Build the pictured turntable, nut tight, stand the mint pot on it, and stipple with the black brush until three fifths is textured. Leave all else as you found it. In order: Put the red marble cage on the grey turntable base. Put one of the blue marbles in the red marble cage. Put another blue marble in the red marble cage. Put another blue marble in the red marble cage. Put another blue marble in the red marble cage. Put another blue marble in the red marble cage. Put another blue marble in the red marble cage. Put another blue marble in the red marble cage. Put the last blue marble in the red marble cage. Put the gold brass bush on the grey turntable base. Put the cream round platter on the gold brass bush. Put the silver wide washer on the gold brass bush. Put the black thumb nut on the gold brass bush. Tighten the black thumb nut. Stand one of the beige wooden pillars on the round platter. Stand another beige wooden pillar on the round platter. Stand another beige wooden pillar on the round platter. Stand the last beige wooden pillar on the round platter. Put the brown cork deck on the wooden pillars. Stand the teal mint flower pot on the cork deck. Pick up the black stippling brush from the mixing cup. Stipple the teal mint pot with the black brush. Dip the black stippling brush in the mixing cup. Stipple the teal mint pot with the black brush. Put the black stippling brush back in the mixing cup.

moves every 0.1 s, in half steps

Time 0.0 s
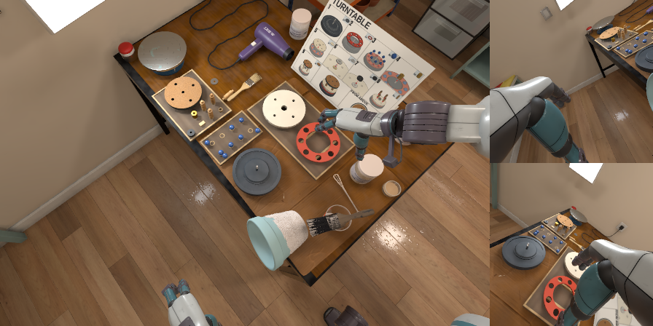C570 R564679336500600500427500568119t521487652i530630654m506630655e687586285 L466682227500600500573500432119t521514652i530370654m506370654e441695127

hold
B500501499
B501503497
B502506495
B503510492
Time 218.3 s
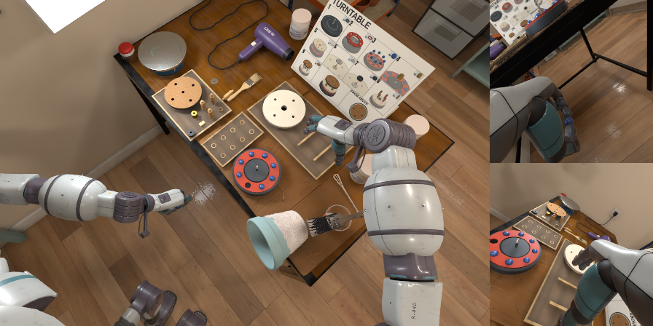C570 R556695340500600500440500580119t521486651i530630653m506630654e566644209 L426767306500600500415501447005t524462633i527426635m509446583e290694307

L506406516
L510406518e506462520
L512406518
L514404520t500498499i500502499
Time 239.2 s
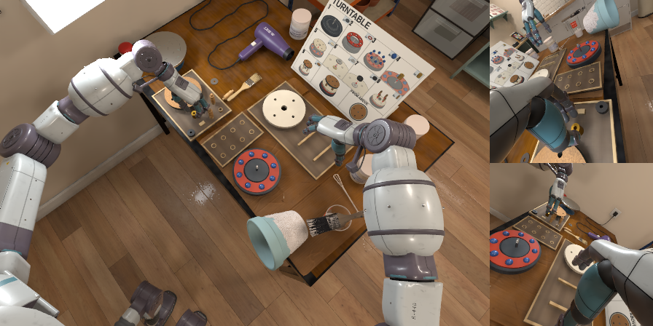C570 R556695340500600500440500580119t521486651i530630653m506630654e566643209 L445720388500600500406500533025t521465653i533419655m509419655e334682334

L498512502
L498514500
L500516500
L500518498
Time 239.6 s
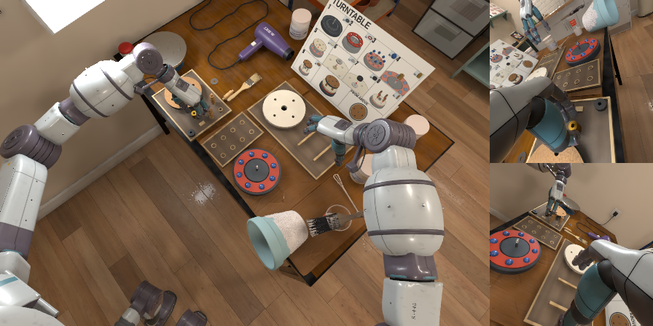C570 R556695340500600500440500580119t521486651i530630653m506630654e566643209 L445723388500600500406500533025t521465653i533419655m509419655e334683334

L500518500e496500498
L500516500
L500510500
L500508498
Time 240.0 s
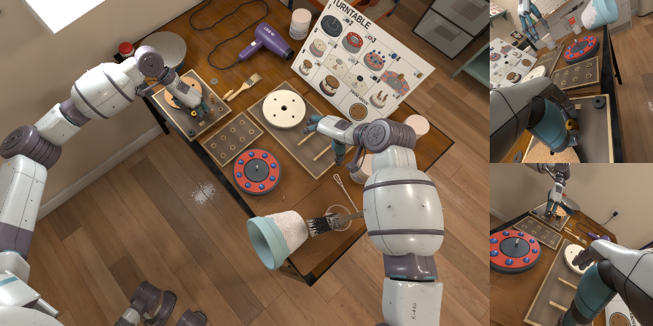C570 R556695340500600500440500580119t521486651i530630653m506630654e566643209 L445726388500600500406500533025t521465653i533419655m509419655e334684333

hold
L500504500
hold
Lm500499499
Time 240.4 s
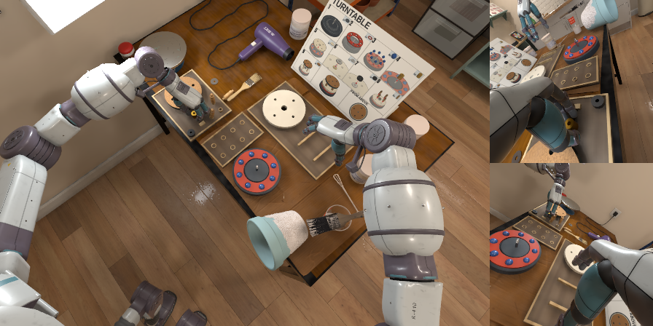C570 R556695340500600500440500580119t521486651i530630653m506630654e566643209 L444726388500600500406500533025t521465653i533419655m509419655e333684333

hold
hold
Lm501498500
Lm501498501
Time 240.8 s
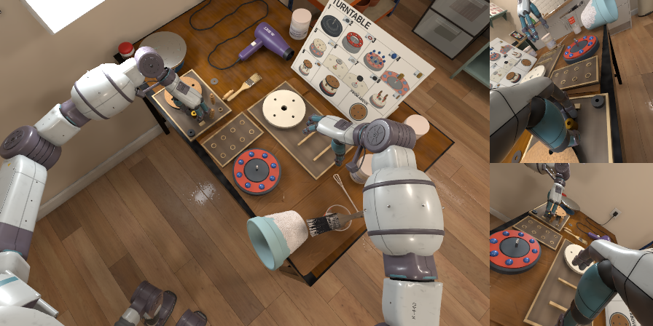C570 R556695340500600500440500580119t521486651i530630653m506630654e566643209 L444726388500600500406500533026t521465653i533419655m509419654e333684333

hold
hold
Lt500499500i500502499
Lt500496500i500506500m499504500
Lt500495500i500506500m499505500
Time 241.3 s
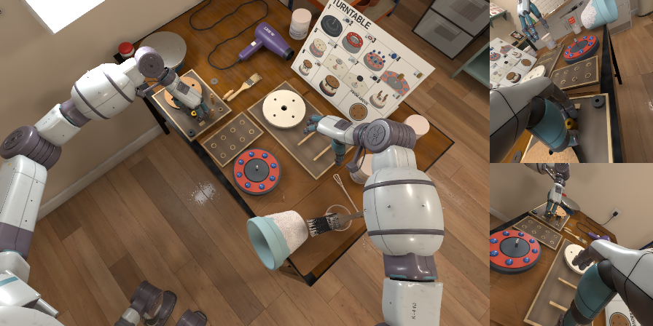C570 R556695340500600500440500580119t521486651i530630653m506630654e566643209 L444726388500600500406500533024t522464653i533421655m510419655e333684333

Lt500495500i500505500m499505500
Lt500496500i500506500m500505500
Lt500496500i500506500m500505500
Lt500501500i500506500m501500500
